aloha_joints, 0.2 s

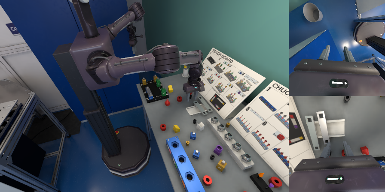R joints 107 32 -126 83 -65 17 48, 554 -217 81, 0 0 -100, -100 -4 0, 40. L joints 115 3 106 108 65 18 -48, 323 533 142, -1 0 -100, -43 -90 0, 46. Torso joints 789. Base. Camera 180 -795 707, 10 74 -66, 97 -22 -11
[2.004, 0.058, 1.852, 1.889, 1.141, 0.323, -0.833, 0.41, 1.860, 0.551, -2.198, 1.445, -1.127, 0.302, 0.842, 0.36, 0.789, 0.000, 0.000, 0.000]

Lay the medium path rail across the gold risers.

[2.003, 0.059, 1.852, 1.889, 1.141, 0.321, -0.834, 0.41, 1.811, 0.539, -2.180, 1.310, -1.140, 0.311, 0.728, 0.36, 0.789, 0.000, 0.000, 0.000]
